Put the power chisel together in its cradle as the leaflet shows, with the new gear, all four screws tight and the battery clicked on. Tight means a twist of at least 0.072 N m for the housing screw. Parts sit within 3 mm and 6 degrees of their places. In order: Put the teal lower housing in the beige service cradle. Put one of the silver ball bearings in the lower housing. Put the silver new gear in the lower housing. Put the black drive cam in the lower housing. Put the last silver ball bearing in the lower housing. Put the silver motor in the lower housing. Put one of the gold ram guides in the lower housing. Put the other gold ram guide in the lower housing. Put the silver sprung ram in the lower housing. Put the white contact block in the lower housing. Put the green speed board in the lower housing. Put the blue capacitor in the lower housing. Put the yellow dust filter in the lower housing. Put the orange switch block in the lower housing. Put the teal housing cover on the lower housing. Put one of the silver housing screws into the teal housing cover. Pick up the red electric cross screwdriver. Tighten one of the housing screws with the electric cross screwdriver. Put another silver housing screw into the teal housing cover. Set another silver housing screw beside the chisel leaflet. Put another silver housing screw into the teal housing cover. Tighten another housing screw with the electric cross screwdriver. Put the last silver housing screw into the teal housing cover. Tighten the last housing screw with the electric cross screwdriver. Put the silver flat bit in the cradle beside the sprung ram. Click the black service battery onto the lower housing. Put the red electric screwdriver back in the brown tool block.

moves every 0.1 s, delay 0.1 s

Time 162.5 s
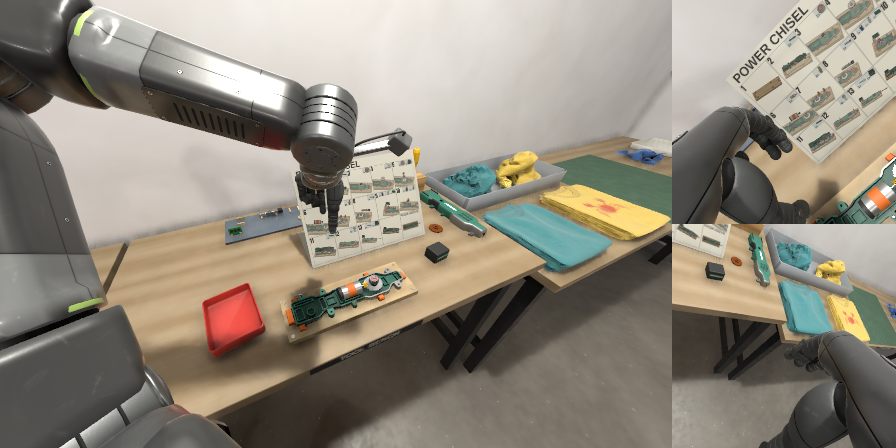C537 R612549258501600502522498597096t515488623i521606624m504606625r487607622l472604602e629552180 L495568342501600501521501402050t515486624i523421625m507420626r490460566l479461560e425496303 E529535

R500478502e500479502 L499478501e502474494
R500480501e499480500 L499480501e503475496
R500478501499500500500e500479501 L500479501e503474495
R499478501e500479501 L500480501e503475496
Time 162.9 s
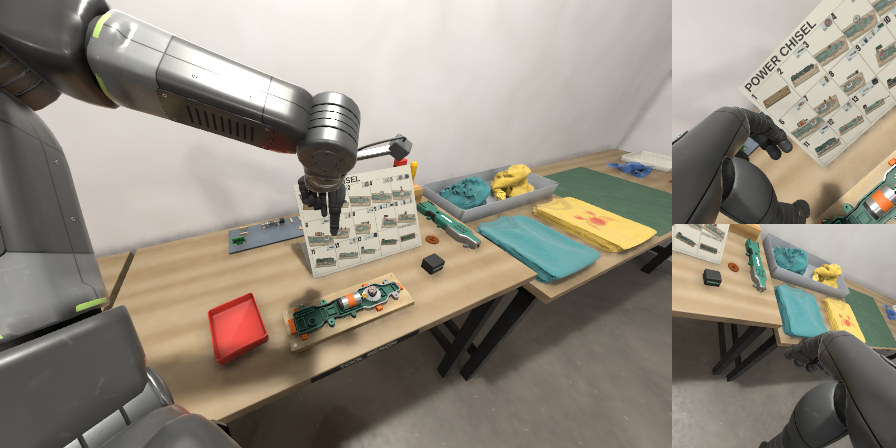C536 R613550260500600501522499598096t515488623i521606624m504606625r487607622l472604602e630553183 L496568344501600501521501402050t515486624i523421625m507420626r490460566l479461560e427495303 E529535

R499478501e500480502 L500479501e503475496
R499479501e500481502 L499479502e502475496
R499479501e500482503 L499479502e502476497
R500482501e500483501 L499482501499500500500e501479500
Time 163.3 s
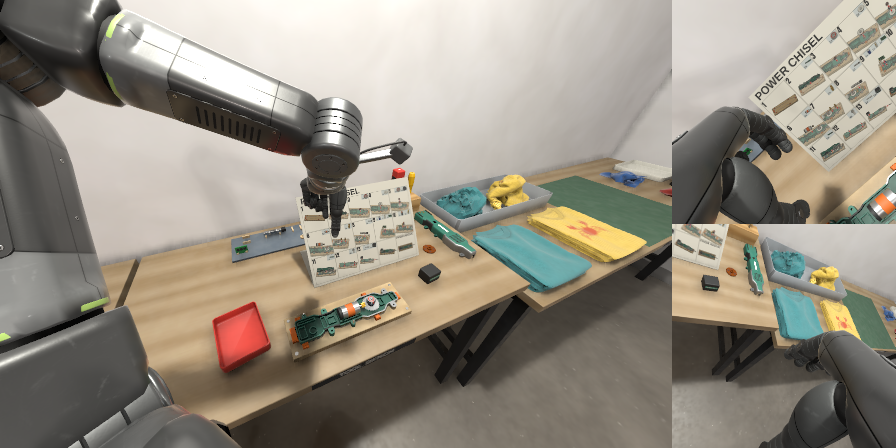C536 R614551262500600501522499598096t515488623i521606624m504606625r487607622l472604602e631555185 L497569346501600501521501402050t515486624i523421625m507420626r490460566l479461560e429495303 E529535

R499486501e499484497 L499486500e502481503
R499490501 L499491500
hold
hold
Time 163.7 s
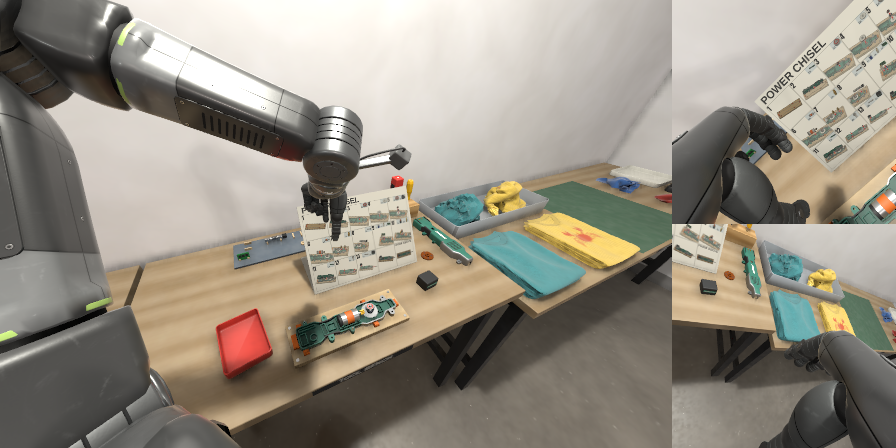C536 R614553262500600501522499598096t515488623i521606624m504606625r487607622l472604602e631555185 L497571346500600500521500402050t515486624i523421625m507420626r490460566l479461560e430494304 E529535

hold
hold
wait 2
Lt500503501i500495501m499506498
Lt500512501i497486501m498519487
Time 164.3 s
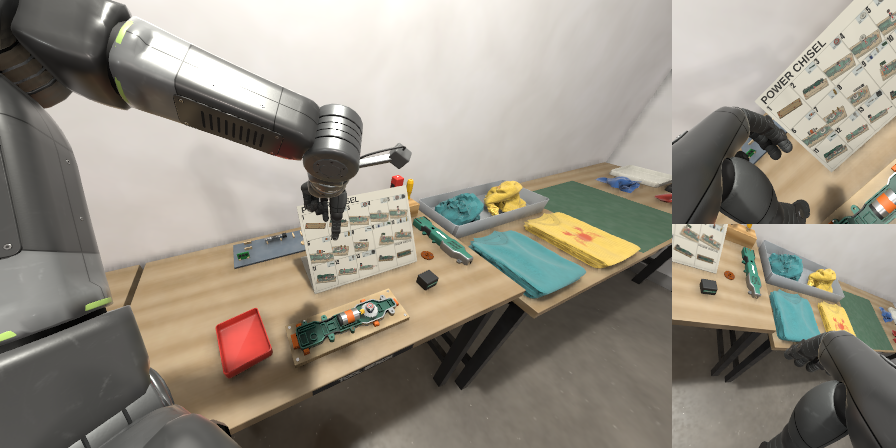C536 R614552262500600501522499598096t515488623i521606624m504606625r487607622l472604602e631555185 L497571346501600500521500402050t515486624i523421625m507420625r490460566l479461560e430494304 E529535

Lt500520500i495479500m499531469
Lt500521498i494480498m501528457
Lt500515497i494488497m502515465
hold
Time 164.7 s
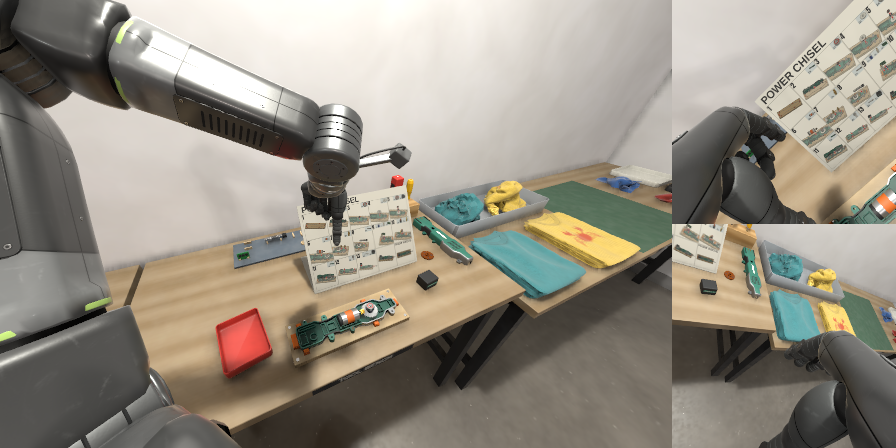C536 R614552262500600501522499598096t515488623i521606624m504606625r487607622l472604602e631555185 L497571346501600500521500402068t515509624i517396625m506456581r490460566l479461560e429494304 E529535

Lt500503499m500501493
Li500499500
hold
hold
B505499499
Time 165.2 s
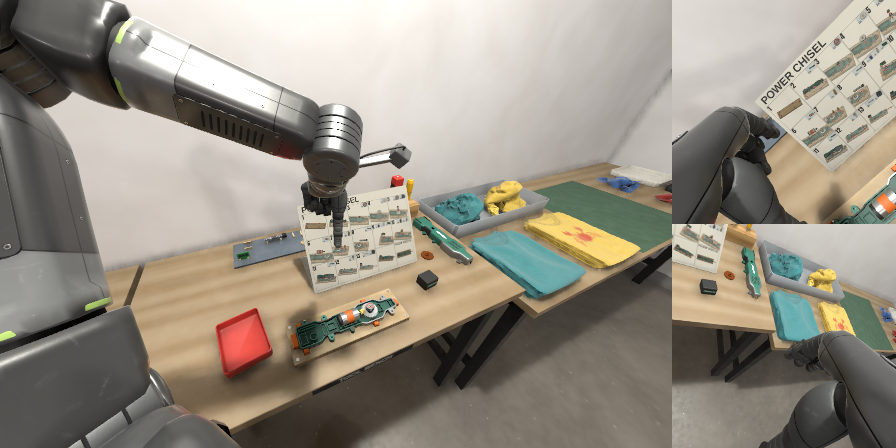C536 R614552262500600501522499598096t515488623i521606624m504606625r487607622l472604602e631555185 L497570346501600500521500402071t515512623i515396624m506457574r490460566l479461560e429494304 E529535

B512497497
R501500503500500501500 B520495495
R503501505 B528494493
B535492491
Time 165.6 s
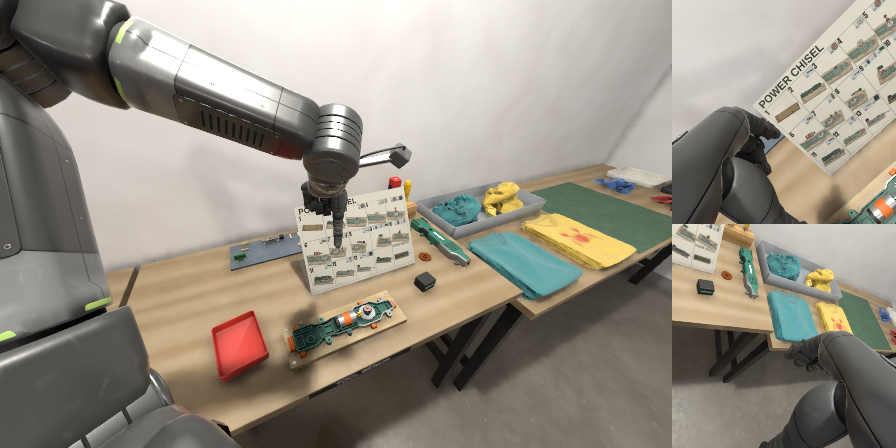C536 R614552263500600501522499598096t515488623i521606624m504606625r487607622l472604602e634555188 L497570347501600501521500402071t515512623i515396624m506457574r490460566l479461560e432494307 E529535

B541490490
B547489488
B552488487
B556486486
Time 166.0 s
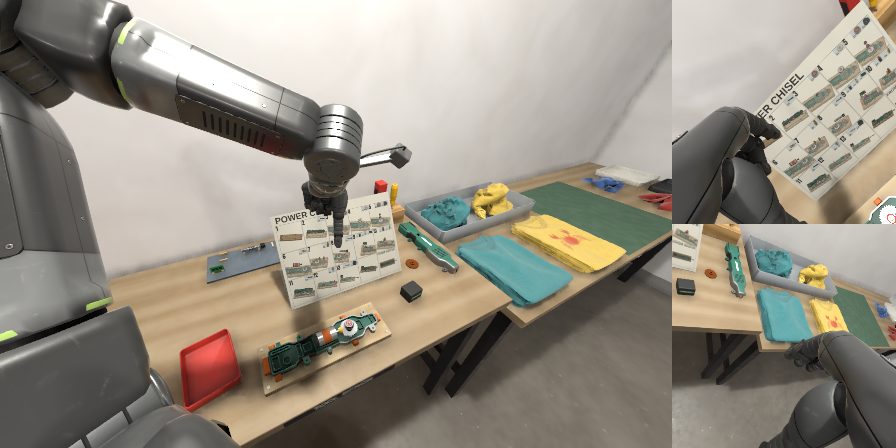C536 R614552262500600501522499598096t515488623i521606624m504606625r487607622l472604602e632555186 L497570346501600500521500402071t515512623i515396624m506457574r490460566l479461560e430494304 E529535

B559485485
B563485484
B566485484
L501500503 B565485484
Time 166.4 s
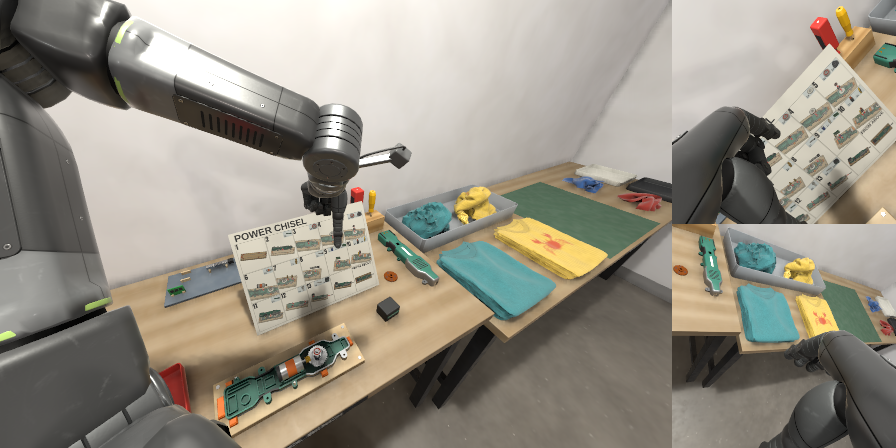C536 R614552262500600501522499598096t515488623i521606624m504606625r487607622l472604602e631555186 L497570346501600500521500402071t515512623i515396624m506457574r490460566l479461560e430494304 E529535

B565484484
B565484484
B561485485
B558486485
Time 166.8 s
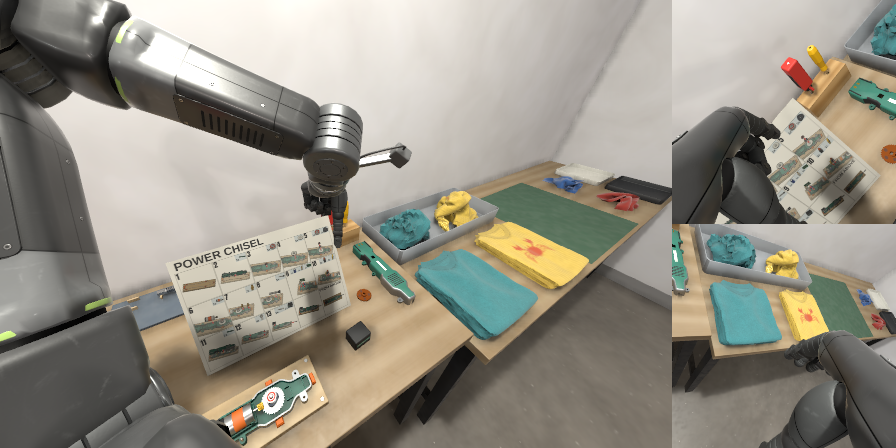C536 R614552262500600501522499598096t515488623i521606624m504606625r487607622l472604602e633555186 L497571346500600500521500402071t515512623i515396624m506457574r490460566l479461560e432494306 E529535

B556487486
B551488487
B546489488
B540490490
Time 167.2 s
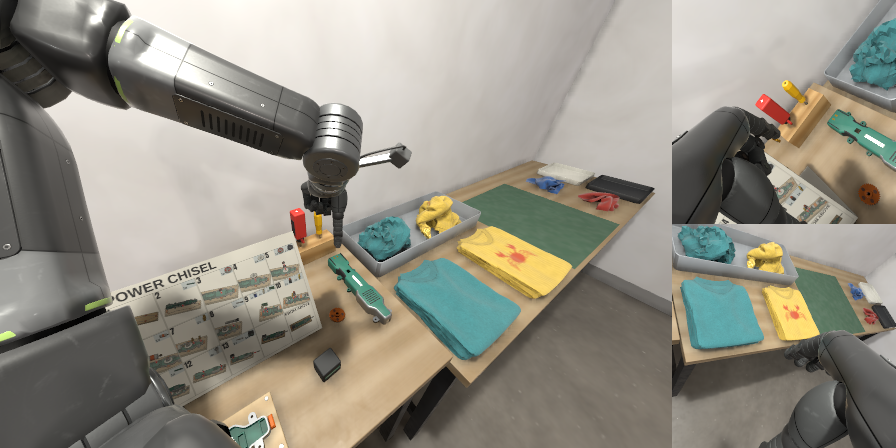C536 R614552262499600501522499598096t515488623i521606624m504606625r487607622l472604602e631555185 L497571346500600500521500402071t515512623i515396624m506457574r490460566l479461560e429494303 E529535

B534492492
B527494494
B519496495
B510497497
